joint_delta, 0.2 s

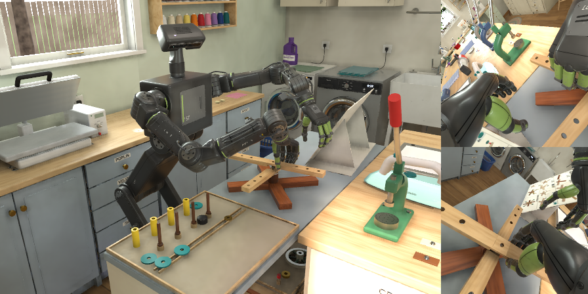R joints 65 15 -37 70 80 -97 -49, 538 -51 102, -3 3 -100, -4 100 3, 26, tips 13 25 124, 20 65 125, 3 66 125, -12 66 121, -28 62 110. L joints 103 31 -96 86 78 -61 39, 601 92 154, 0 0 -100, -94 35 0, 65, tips 15 -7 125, 21 -86 125, 4 -86 126, -12 -87 122, -27 -89 109. Torso joints 403. Base. Camera 1088 -1209 663, -54 76 -36, 82 57 -2

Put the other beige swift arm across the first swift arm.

R497500499498498502497485t503542481i500475490m501487495r501494498l500500500 L500500500500500500500501t500500500i500500500m500499499r500500500l499500500 B500500500
